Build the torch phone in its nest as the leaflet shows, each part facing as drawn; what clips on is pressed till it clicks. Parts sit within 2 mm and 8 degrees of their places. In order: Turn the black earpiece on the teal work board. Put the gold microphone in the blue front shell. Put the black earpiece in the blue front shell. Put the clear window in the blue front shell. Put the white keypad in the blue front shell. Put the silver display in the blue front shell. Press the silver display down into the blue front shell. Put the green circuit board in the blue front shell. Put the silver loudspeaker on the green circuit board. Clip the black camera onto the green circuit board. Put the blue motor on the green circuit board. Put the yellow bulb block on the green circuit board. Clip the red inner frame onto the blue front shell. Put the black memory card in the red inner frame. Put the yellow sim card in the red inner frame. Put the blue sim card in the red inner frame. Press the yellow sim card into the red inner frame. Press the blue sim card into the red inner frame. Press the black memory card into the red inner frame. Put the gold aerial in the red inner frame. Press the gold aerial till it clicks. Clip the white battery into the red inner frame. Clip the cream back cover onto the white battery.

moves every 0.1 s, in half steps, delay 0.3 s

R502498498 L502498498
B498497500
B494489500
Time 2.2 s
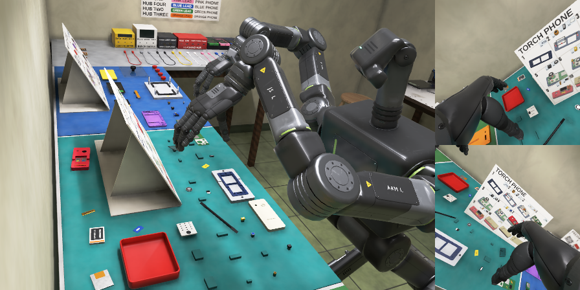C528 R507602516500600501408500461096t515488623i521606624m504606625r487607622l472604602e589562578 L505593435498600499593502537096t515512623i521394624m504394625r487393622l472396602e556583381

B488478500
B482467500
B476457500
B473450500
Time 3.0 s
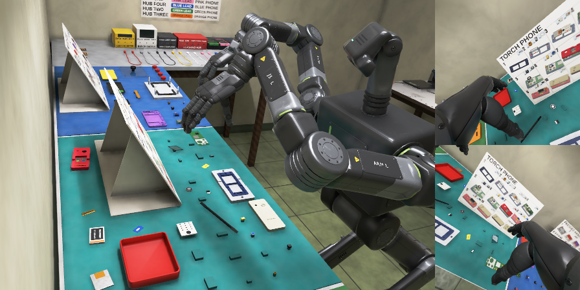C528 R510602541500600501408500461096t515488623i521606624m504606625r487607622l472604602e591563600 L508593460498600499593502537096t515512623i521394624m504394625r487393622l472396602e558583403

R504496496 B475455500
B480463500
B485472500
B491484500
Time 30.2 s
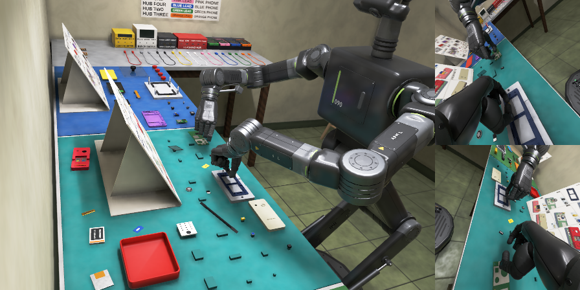C528 R507653539499600500496500400007t518531607i518563608m506543574r490540566l479539559e554611625 L526651486500600502537502407000t517464606i519447608m506456568r490459561l479460555e588596417

hold
hold
hold
L503496499
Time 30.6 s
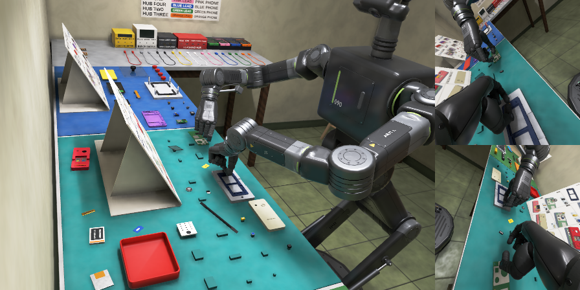C528 R507653539499600500496500400007t518531607i518563608m506543574r490540566l479539559e554611624 L524654493499600502537502407000t517464606i519447608m506456568r490459561l479460555e585597420

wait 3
L503500499
L503502499
L503504499
L501502498
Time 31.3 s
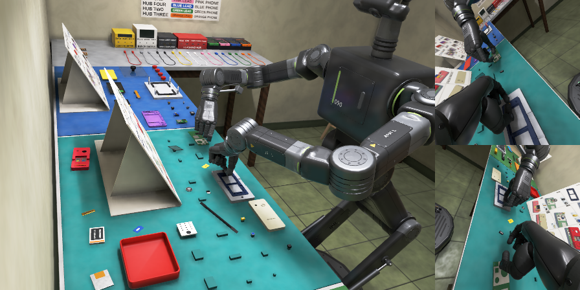C528 R507653539499600500496500400007t518531607i518563608m506543574r490540566l479539559e554611624 L524654493499600502537502407000t517464606i519447608m506456568r490459561l479460555e585597420

hold
hold
L503498499
hold
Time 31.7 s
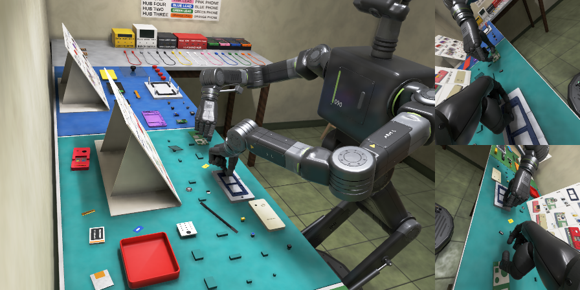C528 R507653539499600500496500400007t518531607i518563608m506543574r490540566l479539559e554611624 L524654493499600502537502407000t517464606i519447608m506456568r490459561l479460555e585597420

hold
L502500501
hold
L502500501
L503500499
L503500499
hold
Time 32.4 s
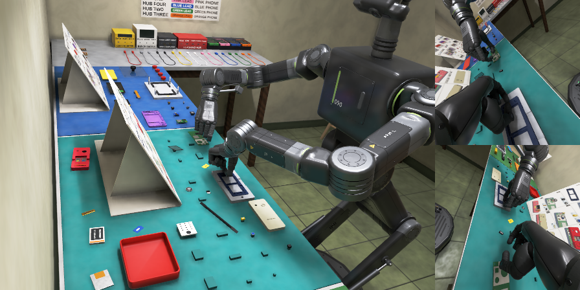C528 R507653539499600500496500400007t518531607i518563608m506543574r490540566l479539559e554611624 L524655493499600502537502407000t517464606i519447608m506456568r490459561l479460555e585597420

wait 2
L503500499
hold
L503500499
hold
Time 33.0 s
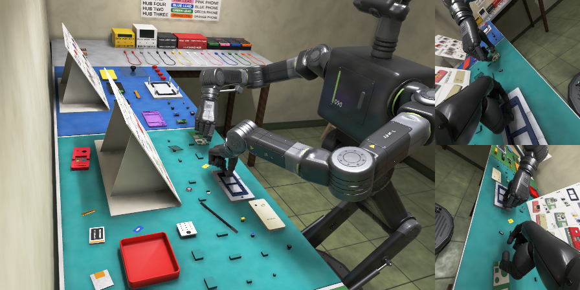C528 R507653539499600500496500400007t518531607i518563608m506543574r490540566l479539559e554611624 L524655493499600502537502407000t517464606i519447608m506456568r490459561l479460555e585598420

L501500498
hold
hold
hold
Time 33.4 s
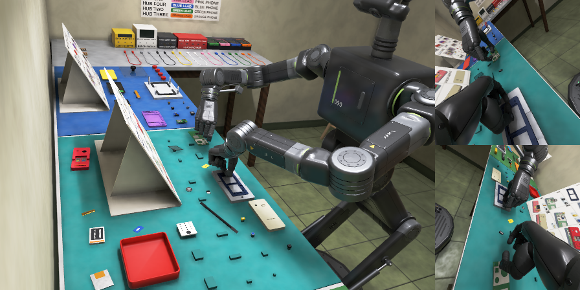C528 R507653539499600500496500400007t518531607i518563608m506543574r490540566l479539559e554611624 L524655493499600502537502407000t517464606i519447608m506456568r490459561l479460555e585598420

Lt500498499i500502499
Lt500499500i500501500
Lt500501500i500499500
Li500498500
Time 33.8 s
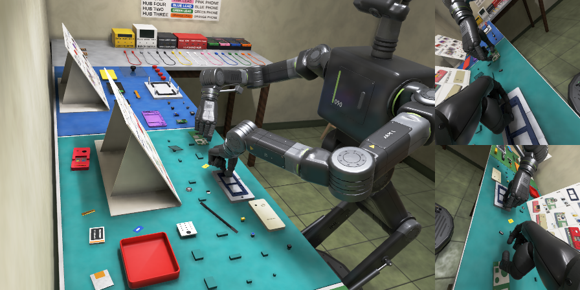C528 R508653539499600500496500400007t518531607i518563608m506543574r490540566l479539559e554611624 L524655493499600502537502407000t517464606i519448608m506456568r490459561l479460555e585598420

Lt500502500i500497500
Lt500503500i499496501
Lt500503500i499496501
hold
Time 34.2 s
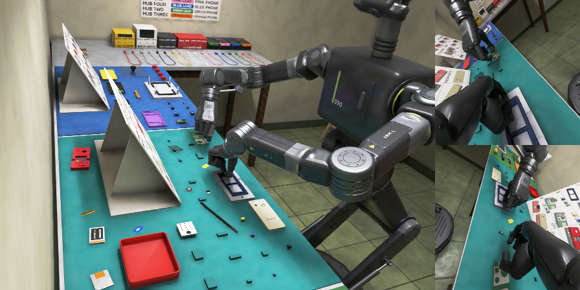C528 R507653539499600500496500400007t518531607i518563608m506543574r490540566l479539559e554611624 L524655493499600502537502407000t517465606i519447607m506456568r490459561l479460555e585598420

L503498499t500503500i499495501
L503494499t500502500i499492500m500500502r500500502l500500502
L503490499t501500500i498491500m500501503r500501503l500501502
L502480501t500499500i499495500m500501504l500501503
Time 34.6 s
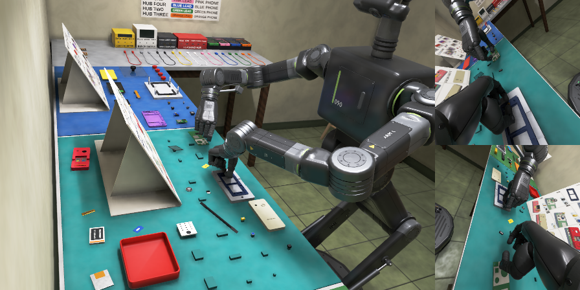C528 R508653539499600500496500400007t518531607i518563608m506543574r490540566l479539559e554611624 L524655493499600502537502407002t517467606i519444608m506456568r490459561l479460555e585598420

L502474501i500501500m500501503r500500502
L503478499m500500503r500500502l500500502
L503490499
hold
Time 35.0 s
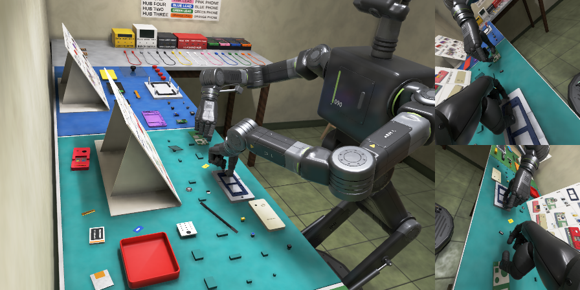C528 R507653539499600500496500400007t518531607i518563608m506543574r490540566l479539559e554611624 L524653493499600502537502407007t518468606i518435608m506457572r490460564l479461558e585597420

hold
R504500491t500502499i500498499 L498486469500490500500t500506500i499494500
R505502483t500504498i501496498m500500497r500500498l500500498 L494474439500478500500t500508501i499493500
R507504479t500501499i500498499m500501500r500499500l501500500 L491468420500472500500
R509504480t500500501i500500501m500500501r500500501l500500501 L493468421500472500500t500502500i500498500e532474457
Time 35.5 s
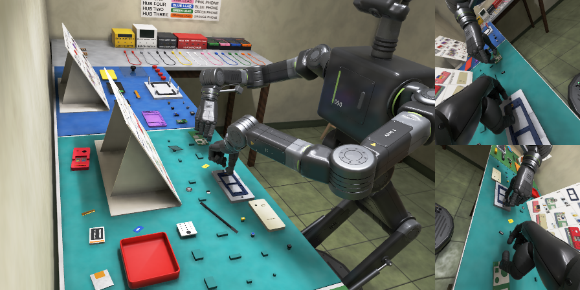C528 R507653539499600500496500400007t518531607i518563608m506543574r490540566l479539559e554611624 L524652493499600502537502407005t517468606i518438608m506457574r490460566l479461559e585596420

R509504480 L492470423500472500500t499505500i499495500e530474461
R506504481 L492474429500472500500t498509501i499490500e530478465
R506504481 L490482432500470500500t498509501
R506504481 L489490434500468500500
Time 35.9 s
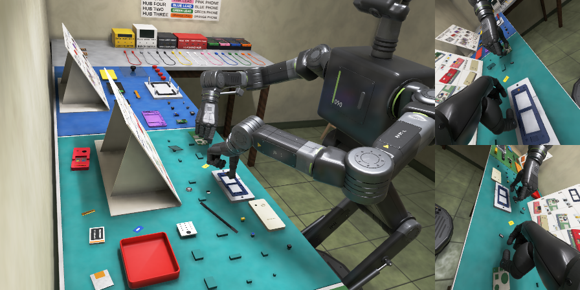C528 R508654535499600500496500400004t518533606i518561607m506544574r490540565l479539559e553612622 L523646480499600502552502414016t517475607i517431608m506457574r490460566l479461559e591592412

R507506479 L490494437500468500500
R507506479 L490494437500468500500
R508504482 L490494437497468501500t501500500
R508504482 L489494439497468501500
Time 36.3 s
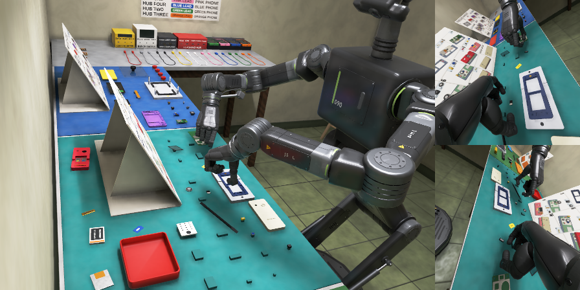C528 R509656531499600500496500400005t518532607i518561608m506543575r490540566l478539560e552614620 L521643467499600502568502427030t515484608i516422608m506457574r490460566l479461559e597589405

R508504482 L491494440500470500500
R506506481 L490494437500468500500
R504508486 L492494438500468500500
R504512491 L491494440500468500500e516488489
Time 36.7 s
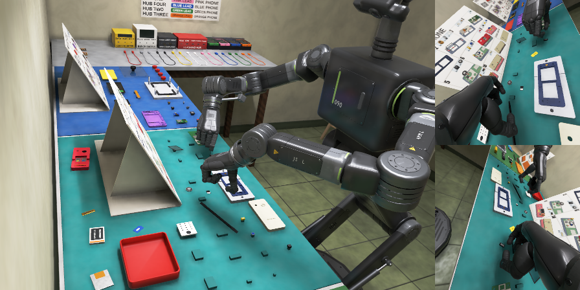C528 R510657528499600500496500400005t518532607i518561608m506543575r490540566l478539560e551616617 L519642455499600501583502444030t516484608i516421608m506457574r490460566l479461559e601588402

R503516497 L489492439500468500500
R503516499 L490494443499472502500
R502512501 L495496461499482502500
L500498485500492500500
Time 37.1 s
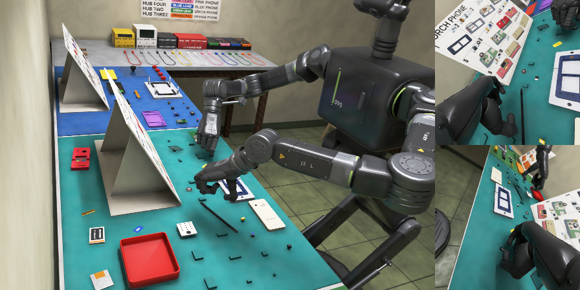C528 R511659525499600500496500400005t518532607i518561608m506543575r490540566l478539560e551618615 L517641443499600501593502463030t516484608i516421608m506457574r490460566l479461559e605587399

hold
hold
hold
hold
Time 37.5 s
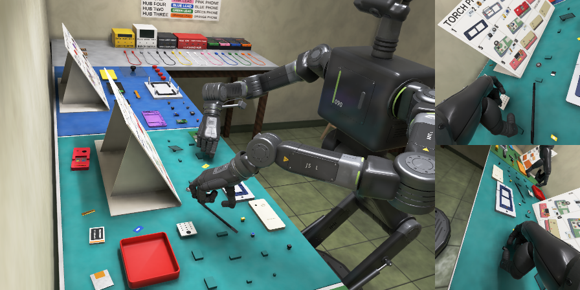C528 R511662525499600500496500400005t518532607i518561608m506543575r490540566l478539560e552619615 L516641436498600501597502477030t516484608i516421608m506457574r490460566l479461559e607586398

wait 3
R502500501502498501500
R500502500
R501504498 L502498501
R501504498
hold
